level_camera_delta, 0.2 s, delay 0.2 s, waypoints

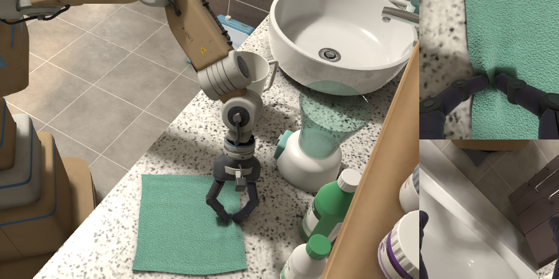R -512 635 363, 0 100 0, 97 0 25, 126, tips 0 -74 146, 0 74 147. L 97 728 382, 0 90 -44, -100 -1 -2, 6, tips 0 14 143, 0 -9 142. Camera 1583, 5 78 62, 100 -7 0

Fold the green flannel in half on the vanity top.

R500500500500500500500 L505502501501500499494t500475486i500533479
